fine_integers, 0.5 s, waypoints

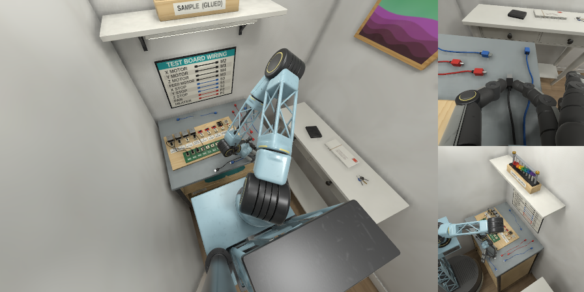R 411 -251 23, 3 -82 -58, -100 -4 0, 10, tips 0 -21 175, 30 113 167, 0 13 177, -30 115 165. Base. Camera 5 178 900, 50 -20 -84, -37 -93 0
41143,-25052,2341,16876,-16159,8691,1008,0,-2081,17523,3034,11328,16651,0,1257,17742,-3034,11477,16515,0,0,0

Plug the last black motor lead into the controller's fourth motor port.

41110,-24897,3710,16895,-16315,8557,0,0,-1445,17325,3034,10732,17067,0,285,17323,-3034,10200,17299,16,-3,-4
